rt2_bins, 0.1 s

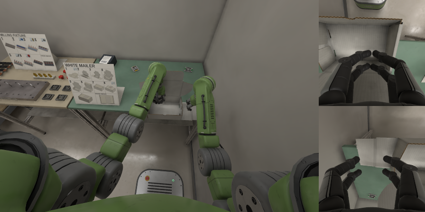R 534 -200 982, 22 -13 -97, -3 99 -14, 54, tips 19 -36 147, 18 35 147, -18 34 147, -18 -35 146. L 575 50 969, 1 0 -100, -3 100 0, 1, tips 19 8 144, 18 -9 145, -18 -11 146, -18 4 143. Base. Head 4 56. Camera 106 6 1607, 55 4 -83, 7 -100 0

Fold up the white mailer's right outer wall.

0 120 119 120 119 109 134 82 128 124 128 128 132 128 128 133 128 128 124 128 128 123 115 129 129 128 114 128 128 127 128 127 128 128 128 128 128 133 127 128 128 128 128 128
